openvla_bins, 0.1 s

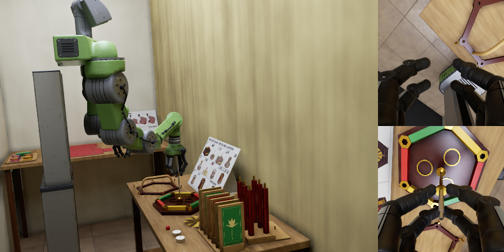R -59 229 1828, 6 99 13, -83 12 -54, 11, tips 18 -13 146, 18 14 146, -18 6 146, -18 -6 146. L -370 162 2146, 5 99 14, 89 2 -46, 30, tips 18 23 147, 18 -23 147, -18 -23 147, -18 23 147. Base. Camera 642, -6 -99 -14

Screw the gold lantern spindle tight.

131 128 129 130 170 134 0 128 128 128 128 128 128 128 128 128 128 128 128 128 128 128 128 128 128 61 128 128 128 128 128 128 128 128 128 128 128 128 128 128 128
